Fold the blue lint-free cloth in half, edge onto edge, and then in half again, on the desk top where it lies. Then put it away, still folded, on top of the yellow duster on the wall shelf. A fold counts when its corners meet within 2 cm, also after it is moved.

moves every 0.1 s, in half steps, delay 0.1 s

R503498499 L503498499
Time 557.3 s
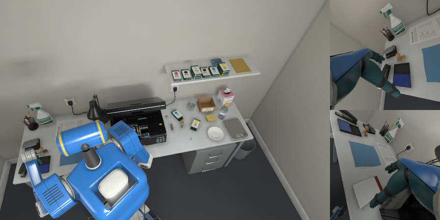C551 R387870438500600500425500566096t515488623i521606624m504606625e482854411 L288858412500600500575500434096t515512623i521394624m504394625e338848330

B500503498
B500510491
B501520482
R496496494 L496498494 B501530473
B502540466
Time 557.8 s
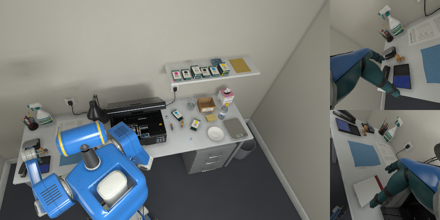C551 R387871436500600500428500569096t515488623i521606624m504606625e479854403 L287857414500600499572500430096t515512623i521394624m504394625e332848329

B502549458
B503557451
B504561446
B505566441
B505570438
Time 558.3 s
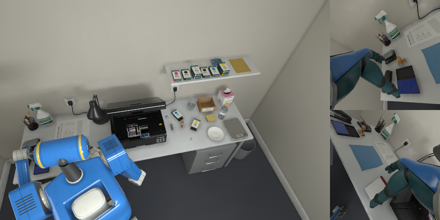C551 R380870421500600500441500581096t515488623i521606624m504606625e465854374 L277858418500600500558500419096t515512623i521394624m504394625e307848326

B505571437
B505572436
B505571438
B505568440
B504564444
